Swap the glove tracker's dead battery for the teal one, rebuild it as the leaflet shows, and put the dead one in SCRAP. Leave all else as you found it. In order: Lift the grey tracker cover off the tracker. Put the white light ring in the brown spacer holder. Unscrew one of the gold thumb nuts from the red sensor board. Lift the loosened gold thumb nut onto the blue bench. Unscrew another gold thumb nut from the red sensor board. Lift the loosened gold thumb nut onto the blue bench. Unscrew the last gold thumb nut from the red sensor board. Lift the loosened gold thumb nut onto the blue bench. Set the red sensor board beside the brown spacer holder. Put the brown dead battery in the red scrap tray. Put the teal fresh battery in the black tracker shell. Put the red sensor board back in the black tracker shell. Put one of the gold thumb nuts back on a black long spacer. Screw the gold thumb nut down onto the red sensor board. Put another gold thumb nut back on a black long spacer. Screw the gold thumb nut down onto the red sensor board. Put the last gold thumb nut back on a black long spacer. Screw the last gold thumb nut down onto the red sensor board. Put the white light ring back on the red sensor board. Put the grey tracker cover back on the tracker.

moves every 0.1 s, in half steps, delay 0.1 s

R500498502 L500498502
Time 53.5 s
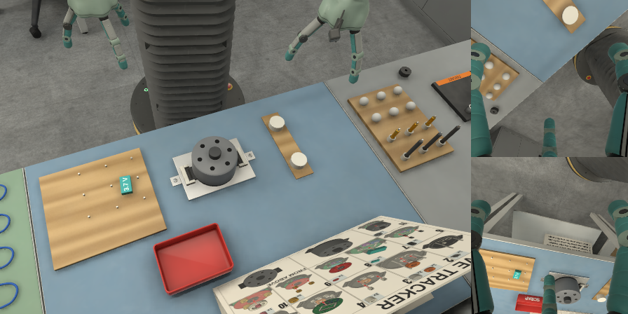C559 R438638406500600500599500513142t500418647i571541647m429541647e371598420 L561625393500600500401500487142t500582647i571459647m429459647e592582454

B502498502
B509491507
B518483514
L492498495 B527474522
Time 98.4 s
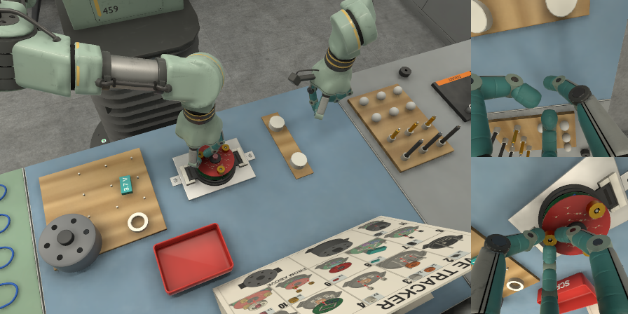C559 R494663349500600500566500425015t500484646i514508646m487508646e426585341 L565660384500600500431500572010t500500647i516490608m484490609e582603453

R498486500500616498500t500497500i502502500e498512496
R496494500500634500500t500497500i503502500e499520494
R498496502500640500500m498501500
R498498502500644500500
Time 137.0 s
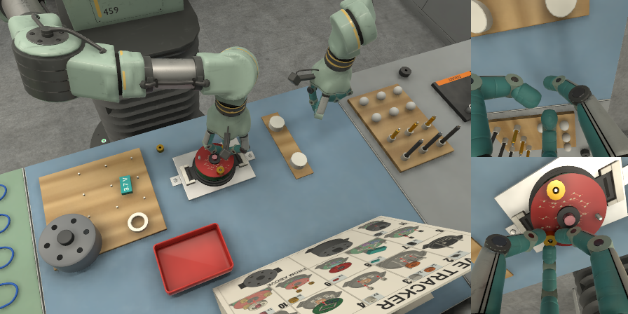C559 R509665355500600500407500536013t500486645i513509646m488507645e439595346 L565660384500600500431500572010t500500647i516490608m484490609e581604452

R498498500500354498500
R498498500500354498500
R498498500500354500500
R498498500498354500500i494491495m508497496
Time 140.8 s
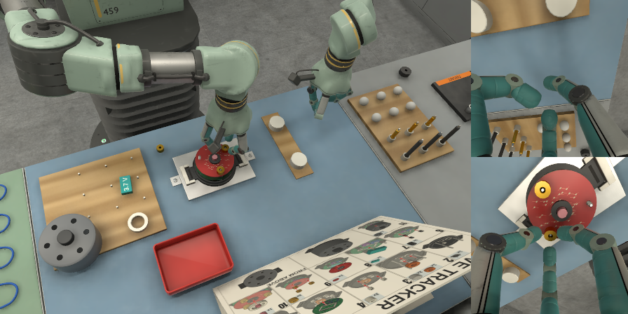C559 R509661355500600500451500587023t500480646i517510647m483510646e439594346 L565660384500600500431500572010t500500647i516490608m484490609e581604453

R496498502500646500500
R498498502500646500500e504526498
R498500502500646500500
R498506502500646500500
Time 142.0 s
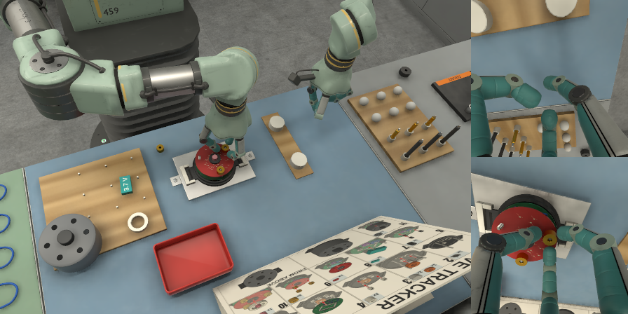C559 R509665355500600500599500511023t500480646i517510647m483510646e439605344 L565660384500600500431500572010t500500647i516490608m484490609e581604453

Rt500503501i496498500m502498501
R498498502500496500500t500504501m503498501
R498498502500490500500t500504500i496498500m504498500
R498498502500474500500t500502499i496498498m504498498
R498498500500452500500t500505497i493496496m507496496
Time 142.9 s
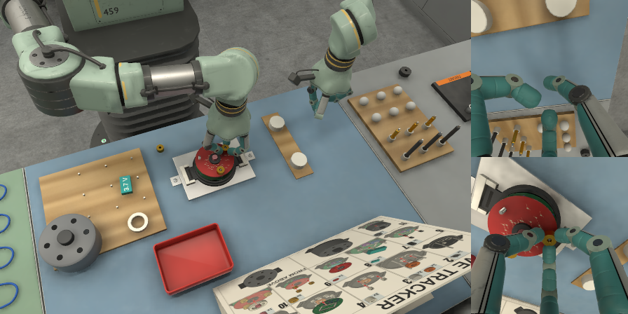C559 R509665355500600500584500554014t500484646i513508646m488507645e439602345 L565660384500600500431500572010t500500647i516490608m484490609e581604453

R498496500500354500500i493494496m506497497
R498496500500354500500t500506497i492493495m507496496
R498496502500354500500t500506497i491492495m508496496e504490504
R498496500500354498500i491491495
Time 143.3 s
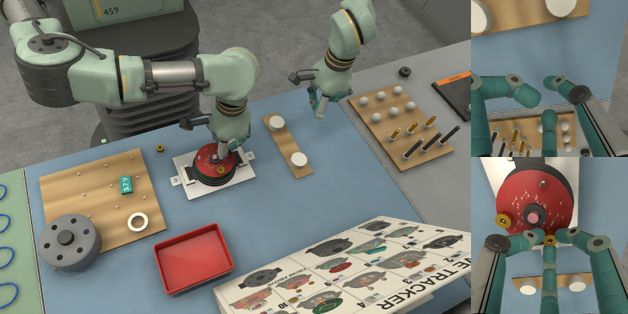C559 R509665355500600500502500600013t500485646i513509646m488507645e439597346 L565660384500600500431500572010t500500647i516490608m484490609e581604453

R496498502500354498500i492491495
R496498500500354500500
R498498500498352500500
R498498500498352500500
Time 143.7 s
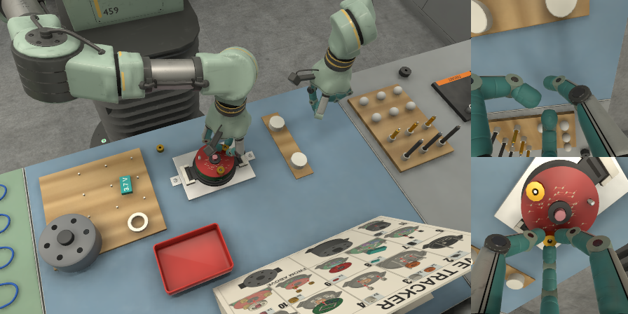C559 R509665355500600500424500565013t500485646i512509646m488507645e439595346 L565660384500600500431500572010t500500647i516490608m484490609e581604452

R498498500500352500500
R498498500500354500500
R498498500500354500500
R498498500500354500500i494490495
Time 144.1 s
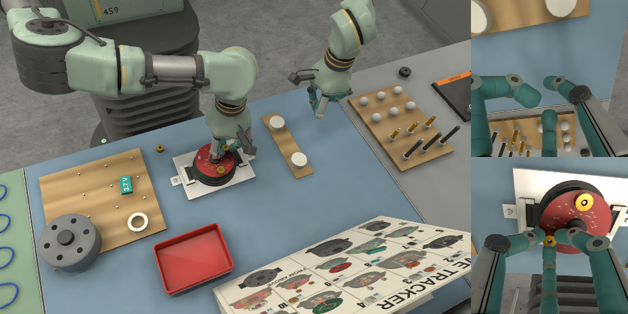C559 R509665355500600500402500482013t500485646i512509646m488507645e440592347 L565660384500600500431500572010t500500647i516490608m484490609e581604452

R498498500500352500500
R498496500500354500500
R498496500500354498500
R498496502500354498500
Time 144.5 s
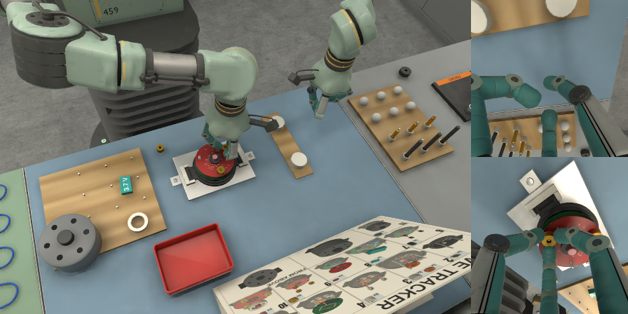C559 R508665355500600500451500413013t500484646i512507645m488507645e440590348 L565660384500600500431500572010t500500647i516490608m484490609e581604452

R498498502500352500500
R498498502500352500500
R500496502500352500500
R498496502500362500500i493493496
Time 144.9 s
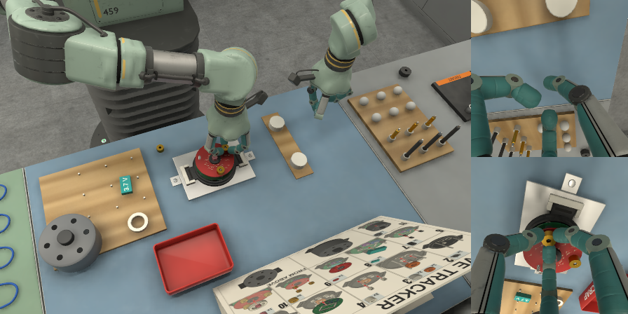C559 R508665355500600500537500407013t500484646i513506645m488506645e440588348 L565660384500600500431500572010t500500647i516490608m484490609e581604453

R498496502500402500500
hold
R498496502500484500500t500506497i494494496m506498497
Rt500505498i496495497m505499498
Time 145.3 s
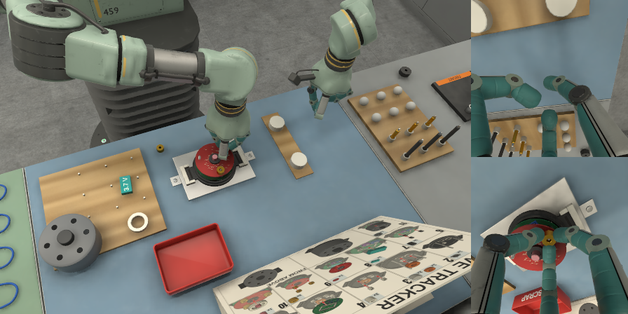C559 R509665355500600500579500439013t500484646i513506646m488506645e440588349 L565660384500600500431500572010t500500647i516490608m484490609e581604453

hold
Rt500504498i497496498m503499498
R498492502500502500500t500501499i499499499m501499499
R498488502500508500500t500499500i501500500m499500500
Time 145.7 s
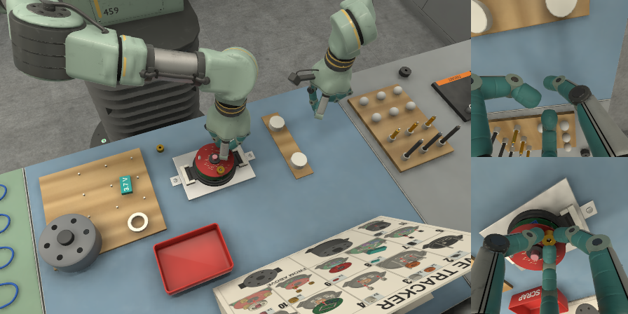C559 R509665355500600500579500439014t500483646i513507646m488507645e440588349 L565660384500600500431500572010t500500647i516490608m484490609e581604453

R498482502500526500500t500498500i502501500m498501500
R498478502500552500500t500498500
R496482502500588500500i502502500m498501500
R496488500500618498500i502502500m497502500e498508496
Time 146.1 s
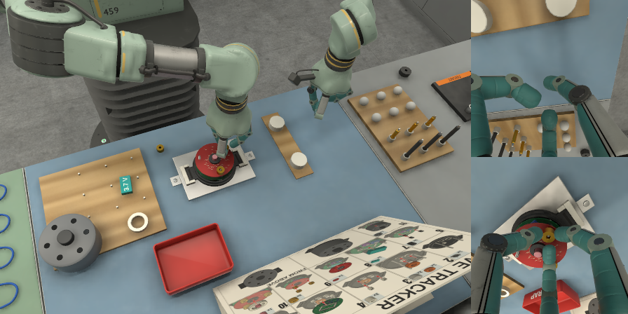C559 R509662355500600500560500420019t500481646i515508646m486508645e440586349 L565660384500600500431500572010t500500647i516490608m484490609e581604453

R496492500498638498500m497502501e497514494
R496496500500644500500e500514496
R498498502500646500500i501501501
R498498502500646500500
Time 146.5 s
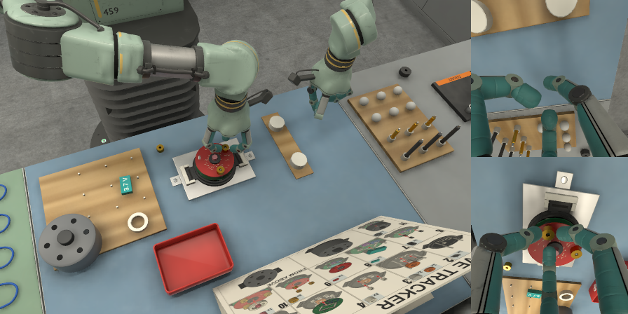C559 R509661355500600500480500402022t500481646i517509646m483509646e440588348 L565660384500600500431500572010t500500647i516490608m484490609e581604453

R498498502500646500500t500499500
R496496502500646500500
R496498502500646498500
R498498502500646498500
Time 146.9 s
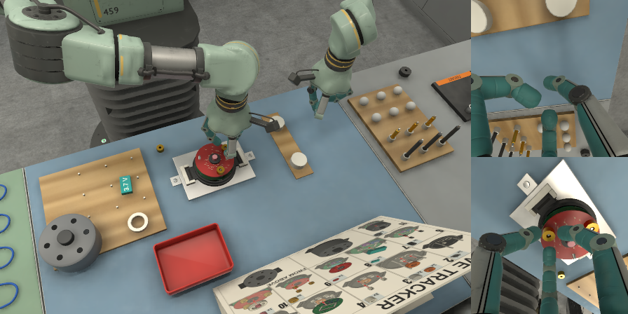C559 R509661355500600500418500443023t500480646i517510647m483510646e440588348 L565660384500600500431500572010t500500647i516490608m484490609e581604453

R498498502500646500500
R498498502500646500500
R498498502500646500500e502522496
R498498502500646500500
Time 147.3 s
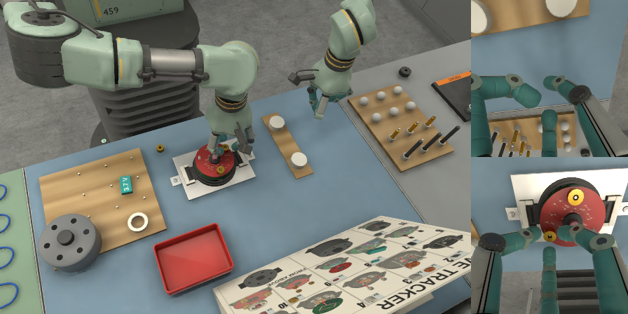C559 R509661355500600500408500538024t500480646i517510647m483510646e439591347 L565660384500600500431500572010t500500647i516490608m484490609e581604453

R496496502500646500500
R496496502500646500500
R496498502500646500500
R498498502500646500500
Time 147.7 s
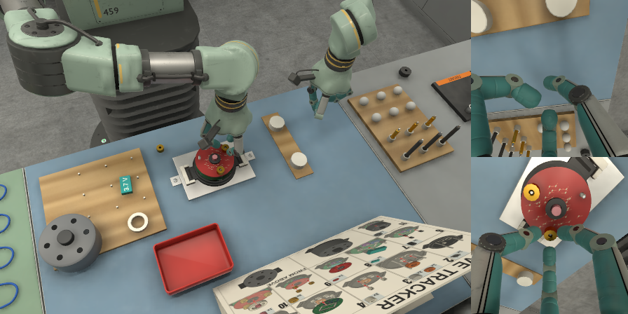C559 R509661355500600500460500592024t500480646i517510647m483510646e439593346 L565660384500600500431500572010t500500647i516490608m484490609e581604453

R498498502500646500500
R498500502500646500500
R498506500500646500500
R496512500500646500500
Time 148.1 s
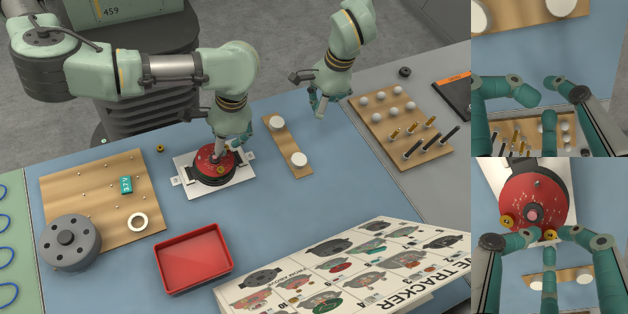C559 R509662355500600500555500584024t500480646i517510647m483510646e439597345 L565660384500600500431500572010t500500647i516490608m484490609e581604453

R496516500500646500500
R498514502500638500500
R498508502500598500500
hold
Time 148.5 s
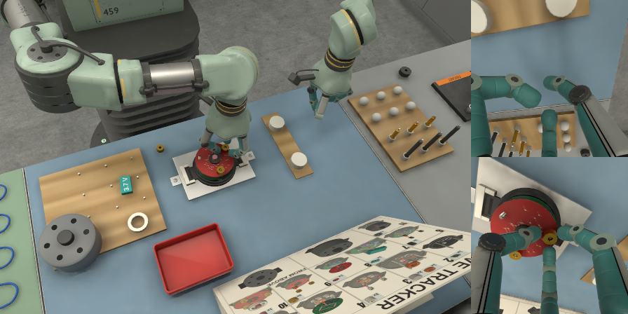C559 R509664355500600500598500518024t500480646i517510647m483510646e439602345 L565660384500600500431500572010t500500647i516490608m484490609e581604453

hold
hold
hold
R498498502500496500500t500503501i496498500m503498501
R498498502500490500500t500504501i495497500
